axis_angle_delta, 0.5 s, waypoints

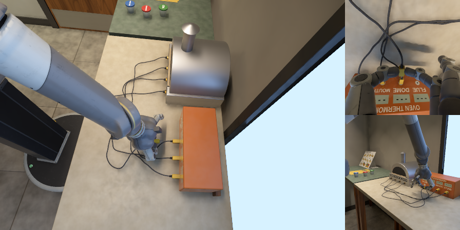R 656 -62 61, 29 15 -95, -22 97 9, 11, tips 0 -20 158, 30 98 175, 0 14 160, -30 98 175. Camera 699 -285 738, 1 46 -89, 99 15 9

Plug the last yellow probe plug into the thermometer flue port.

position: 0.8 4.8 -0.9; rotation: -0.16 0.15 -0.98 2.4; gripper: 0.0; thumb: 0.0 0.4 -0.2; index: 0.0 0.0 0.0; middle: 0.0 -0.6 -0.3; ring: 0.0 0.0 0.0
